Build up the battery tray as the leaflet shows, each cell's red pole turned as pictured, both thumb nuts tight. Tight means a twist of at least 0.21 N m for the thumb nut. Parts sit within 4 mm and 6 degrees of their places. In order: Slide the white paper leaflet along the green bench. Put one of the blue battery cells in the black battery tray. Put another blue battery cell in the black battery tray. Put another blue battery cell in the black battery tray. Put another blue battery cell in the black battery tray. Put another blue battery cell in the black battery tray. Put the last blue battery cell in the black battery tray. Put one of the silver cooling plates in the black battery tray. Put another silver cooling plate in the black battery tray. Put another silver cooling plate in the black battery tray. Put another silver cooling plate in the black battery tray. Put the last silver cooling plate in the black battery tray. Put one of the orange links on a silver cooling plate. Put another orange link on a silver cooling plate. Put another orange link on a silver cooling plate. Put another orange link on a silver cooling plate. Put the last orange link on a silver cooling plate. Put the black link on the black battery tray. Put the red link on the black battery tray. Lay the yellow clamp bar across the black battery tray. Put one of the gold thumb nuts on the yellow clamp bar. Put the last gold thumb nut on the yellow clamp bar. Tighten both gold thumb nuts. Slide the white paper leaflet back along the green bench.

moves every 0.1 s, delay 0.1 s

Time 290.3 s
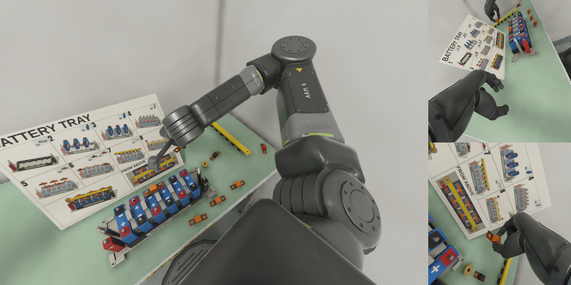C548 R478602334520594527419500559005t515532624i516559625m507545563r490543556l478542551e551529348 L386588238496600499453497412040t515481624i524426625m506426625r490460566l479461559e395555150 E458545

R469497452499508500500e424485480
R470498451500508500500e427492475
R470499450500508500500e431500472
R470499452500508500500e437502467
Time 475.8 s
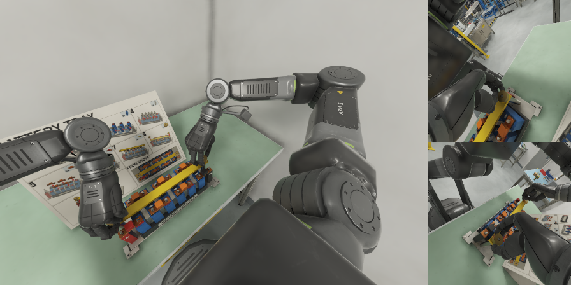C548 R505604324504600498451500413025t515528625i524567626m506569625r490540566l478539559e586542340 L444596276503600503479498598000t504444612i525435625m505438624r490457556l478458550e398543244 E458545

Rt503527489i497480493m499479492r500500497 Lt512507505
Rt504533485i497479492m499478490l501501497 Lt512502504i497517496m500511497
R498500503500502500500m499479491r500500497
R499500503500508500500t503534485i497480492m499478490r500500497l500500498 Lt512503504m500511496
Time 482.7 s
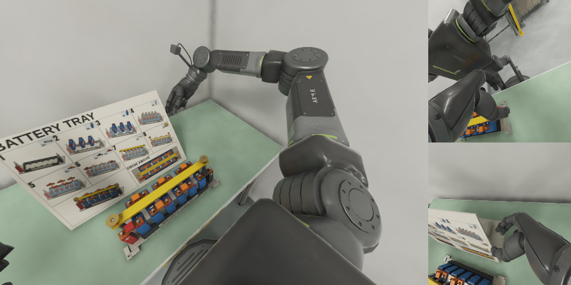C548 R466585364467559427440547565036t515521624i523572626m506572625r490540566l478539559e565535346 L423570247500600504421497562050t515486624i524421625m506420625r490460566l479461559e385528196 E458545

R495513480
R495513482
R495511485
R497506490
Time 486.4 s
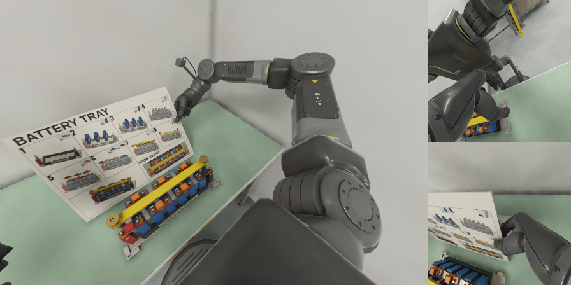C548 R471592361466559427440547565000t515538624i523551625m507551624r490541557l478541552e571537345 L423570247500600504421497562050t515486624i524421625m506420625r490460566l479461559e385528196 E458545

R521497516e508503498
R520499516e506505499
R520500517e505503498
R520499517e503503500
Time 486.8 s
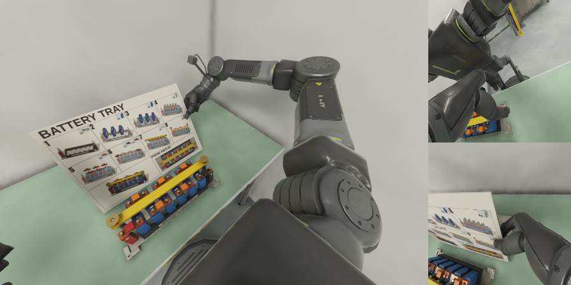C548 R480592368466559427440547565000t515538624i523551625m507551624r490542556l478542551e574539345 L423570247500600504421497562050t515486624i524421625m506420625r490460566l479461559e385528196 E458545

R521498518e502503500
R520497518e502504501
R521499518e501508501 Le500500500
R520499517
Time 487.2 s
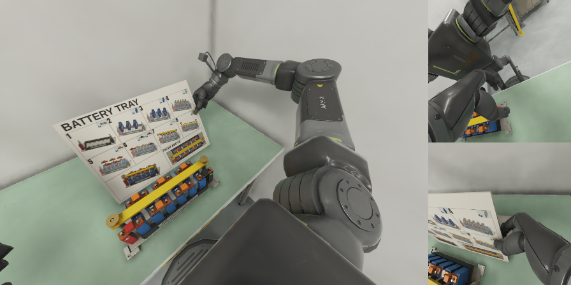C548 R488592376466559426440547565000t515538624i523551625m507551624r490542556l478542551e576540344 L423570247500600504421497562050t515486624i524421625m506420625r490460566l479461559e385528196 E458545

R517499515
R513498510
R508499506
R504498503
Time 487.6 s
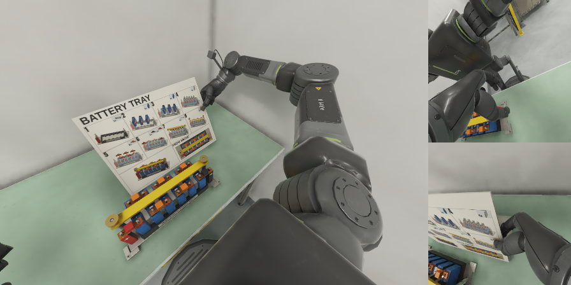C548 R495592383466559426440547565000t515538624i523551625m507551624r490542556l478542551e576542344 L423570247500600504421497562050t515486624i524421625m506420625r490460566l479461559e385528196 E458545

R501498500
Rm499495498r500501499
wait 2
Rt501509497i499494498m500497499
Rt501500500i500499500m501500500r500499500
R500498499t500499500i500501500m500501500
R500497499t500499500i499501500m500502500
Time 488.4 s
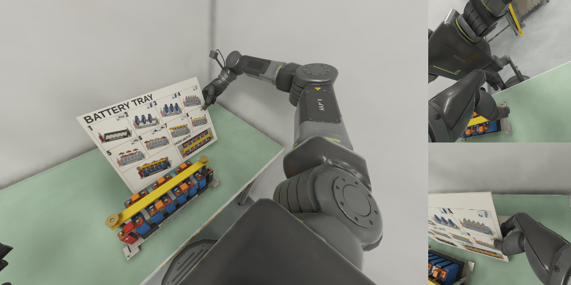C548 R497592384467559427440547565000t514538624i523552626m507552625r490543556l478542551e575542345 L423570247500600504421497562050t515486624i524421625m506420625r490460566l479461559e385528196 E458545

R500497500t500498500i500503500
R501495502t500498500m500503500
R504492507502498498500t500492500i500511499m500510500r500500503l500499503
R506488512505496495500t500487500i500513499m500515500r500499503
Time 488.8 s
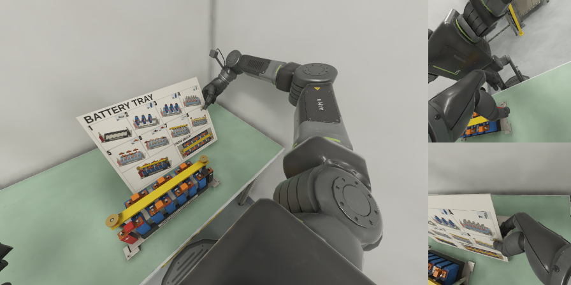C548 R497592385467559426440547565004t514535624i523554626m507554625r490542556l478542551e575542345 L423570247500600504421497562050t515486624i524421625m506420625r490460566l479461559e385528196 E458545

R510484514508494493500t501487500i500516499m500515500r500499507l501498506
R514481512511493492500t501492500i501511500
R519480505514492492500r500500503l500500503
R523479497516492493500t500499500r500500502l500500502
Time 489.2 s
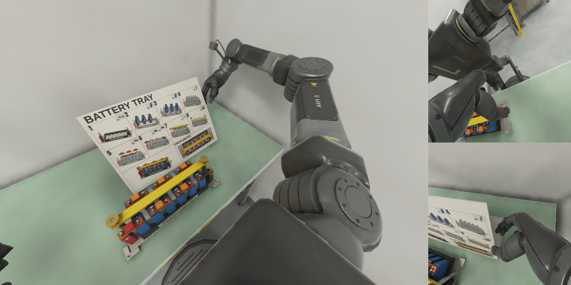C548 R502587390478569431439545565033t515522624i523571625m507571625r490540562l479540557e571539346 L423570247500600504422497562050t515486624i524421625m506420625r490460566l479461559e385528196 E458545

R526478489517493495500r500500502l500500502
R528478483518494496500l501499502e542497481
R529479474518495497500r500500502e549504474
R529481466518496499500
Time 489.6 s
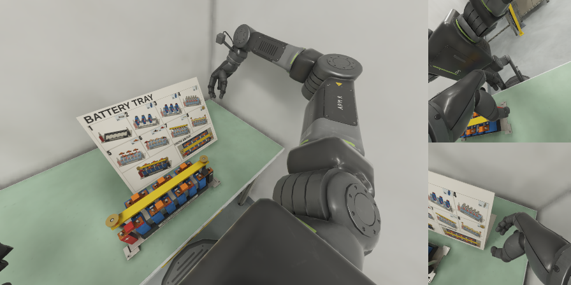C548 R513581388490585448436534569036t515521624i524573625m507572625r490541565l478539559e584536340 L423570247500600504421497562050t515486624i524421625m506420625r490460566l479461559e385528196 E458545

R529484464518496500500
R527484467516497500500
R521487473512498500500
R515490480509499500500
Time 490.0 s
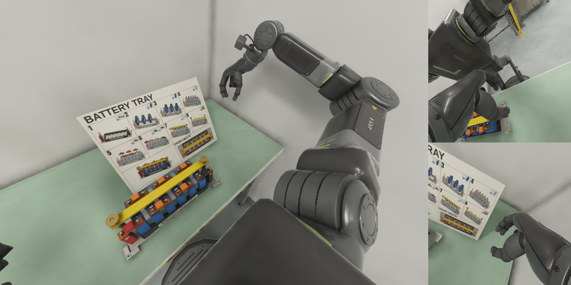C548 R525575377493596472433516572036t515521624i524573625m507572625r490540566l479539560e603546328 L423570247500600504421497562050t515486624i524421625m506420625r490460566l479461559e385528196 E458545

R508495489
hold
hold
hold
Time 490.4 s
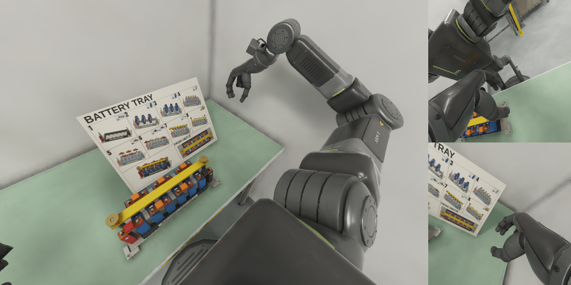C548 R530573372493598480432510573036t515521624i524573625m507572625r490540566l479539560e607552324 L423570247500600504421497562050t515486624i524421625m506420625r490460566l479461559e385528196 E458545

hold
hold
hold
R498499499
hold
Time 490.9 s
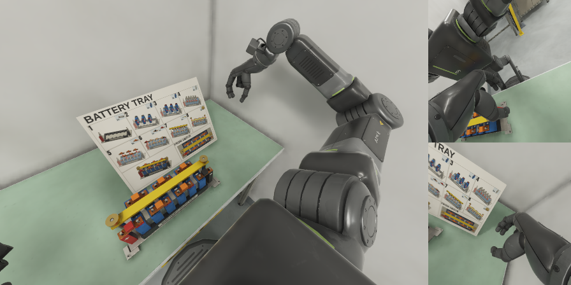C548 R530573372493598479432510573036t515521624i524573625m507572625r490540566l479539560e607552324 L423570247500600504421497562050t515486624i524421625m506420625r490460566l479461559e385528196 E458545

hold
hold
hold
hold
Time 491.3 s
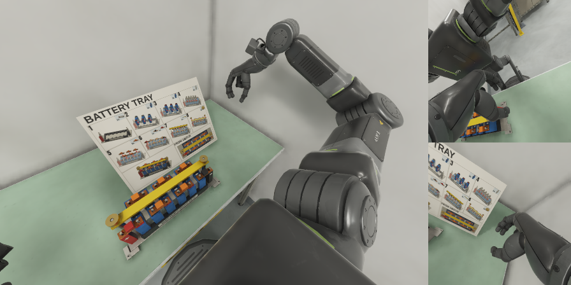C548 R530573372493598479432510572036t515521624i524573625m507572625r490540566l479539560e607551324 L423570247500600504421497562050t515486624i524421625m506420625r490460566l479461559e385528196 E458545

hold
hold
hold
hold
